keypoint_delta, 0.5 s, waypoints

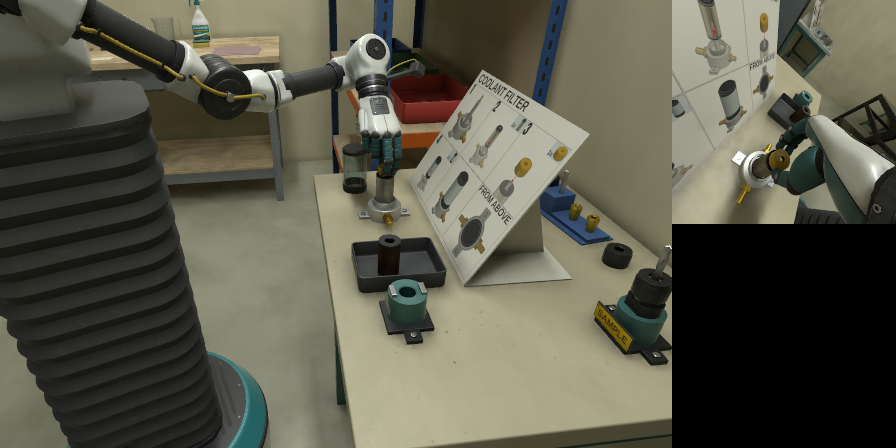R 95 374 849, 0 100 0, 18 0 -98, 24, tips 14 26 124, 24 66 125, 6 66 125, -10 43 56, -22 42 51. Base. Camera 491, -1 52 86, 100 2 0

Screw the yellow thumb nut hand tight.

R500500499492500505508500498t500496500i501504500m500504500r500500500l500500500 B500500500
